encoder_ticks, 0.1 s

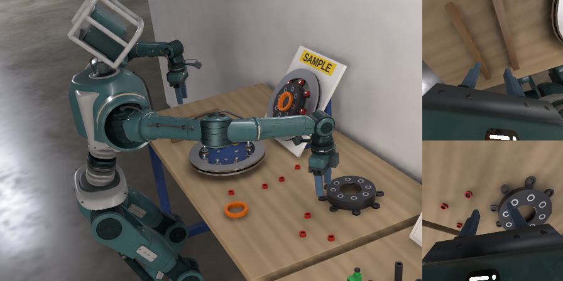R joints 97 51 -112 52 -76 80 46, 553 -486 79, 0 0 -100, 74 67 0, 60. L joints 91 72 -82 133 -84 97 -151, 327 269 147, 1 0 -100, -52 -85 0, 52. Torso joints 378. Base. Camera -79 -1708 968, 22 86 -45, 94 -31 -13
3153,2632,779,2637,1179,2962,2572,60,3084,2871,1119,3556,1096,3146,332,52,378,0,0,2048

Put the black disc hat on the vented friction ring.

3151,2631,780,2632,1181,2962,2569,60,3085,2867,1119,3555,1097,3147,334,52,378,5,-16,2060
